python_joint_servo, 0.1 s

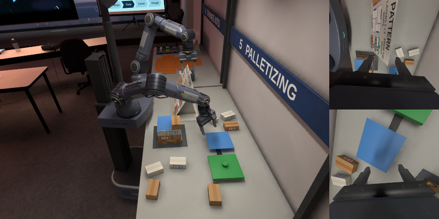R joints 21 54 30 88 -64 45 -90, 582 -201 97, 22 4 -97, -73 -65 -20, 82. L joints -24 23 6 89 -20 79 -44, 435 75 362, 0 0 -100, 98 18 0, 66. Torso joints 583. Base. Camera 530 -1179 919, -18 80 -57, 98 17 -7
right.servo_j([0.372, 0.950, 0.529, 1.528, -1.118, 0.793, -1.574])
right.gripper.move(0.082)
left.servo_j([-0.421, 0.410, 0.110, 1.545, -0.353, 1.378, -0.765])
left.gripper.move(0.066)
torso.move(0.583)
base.move(0.000, 0.000, 0.000)

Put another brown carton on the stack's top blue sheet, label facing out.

right.servo_j([0.333, 0.995, 0.533, 1.487, -1.167, 0.783, -1.683])
